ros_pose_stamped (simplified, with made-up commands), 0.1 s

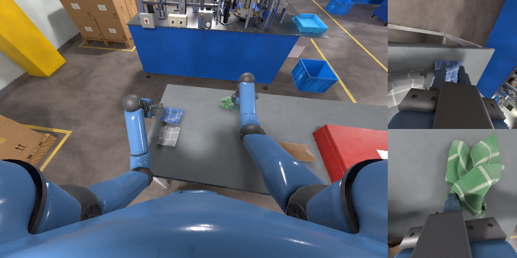R 679 -279 816, 0 0 -100, 99 -14 0, 0. L 592 237 890, 52 -8 -85, 84 -11 53, 30. Base. Head 0 58. Camera 99 0 1481, 53 0 -85, 0 -100 0
right_pose: {position: {x: 0.6786, y: -0.2789, z: 0.8160}, orientation: {x: 0.755, y: 0.655, z: -0.001, w: 0.001}}
right_gripper: {position: 0.0000}
left_pose: {position: {x: 0.5921, y: 0.2371, z: 0.8896}, orientation: {x: 0.725, y: 0.632, z: 0.178, w: 0.209}}
left_gripper: {position: 0.0299}
base: {forward: 0.0000, left: 0.0000, turn_left: 0.000}
head: {pan: -0.001, tilt: 1.013}

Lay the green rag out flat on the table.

right_pose: {position: {x: 0.6796, y: -0.2789, z: 0.8207}, orientation: {x: 0.754, y: 0.657, z: 0.003, w: 0.004}}
right_gripper: {position: 0.0091}
left_pose: {position: {x: 0.5924, y: 0.2371, z: 0.8895}, orientation: {x: 0.725, y: 0.632, z: 0.178, w: 0.209}}
base: {forward: 0.0000, left: -0.0001, turn_left: 0.000}
